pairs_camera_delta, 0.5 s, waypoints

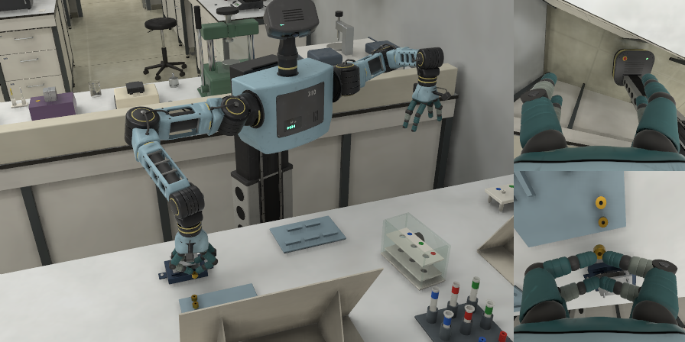R -161 261 1448, 3 85 53, -100 7 -5, 5, tips 19 -10 109, 19 11 110, -19 6 107, -19 -6 108. L 565 -170 1883, 4 88 48, -81 31 -50, 112, tips 19 66 131, 19 -66 131, -19 -66 131, -19 66 131. Base. Camera 988, -4 -88 -48

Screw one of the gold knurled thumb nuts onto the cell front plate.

R: position x=-50 y=-18 z=+27 rotation rx=-1.9 ry=-49.1 rz=-26.6 grip=-5 thumb thumb_x=+0 thumb_y=+6 thumb_z=-4 index index_x=+0 index_y=-10 index_z=-7 middle middle_x=+0 middle_y=-5 middle_z=-4 ring ring_x=+0 ring_y=+5 ring_z=-4 | L: position x=+0 y=+0 z=+0 | base forward=+0 left=+0 turn_left=+0.0
